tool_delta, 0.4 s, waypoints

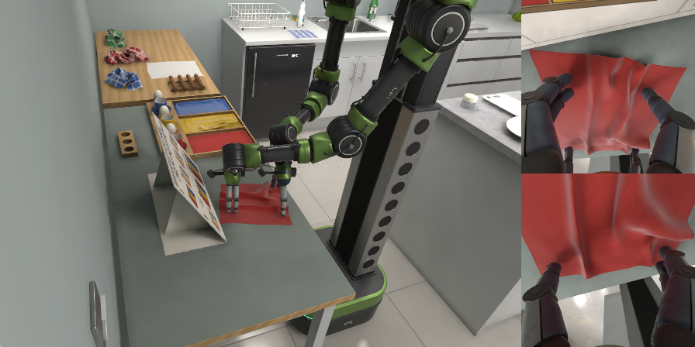R 137 863 1020, 1 100 1, -12 -1 99, 126, tips 0 -78 144, 12 77 145, -12 77 145. L -34 864 1002, 1 100 -1, -9 1 100, 98, tips 0 58 145, 12 -57 147, -12 -57 146. Base. Camera 1685, 5 60 80, 100 -8 0

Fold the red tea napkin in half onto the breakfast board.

R501501507t500500500i500500500m500501499 L500500507500500500501t500500500i500499500m500500500 B500500500
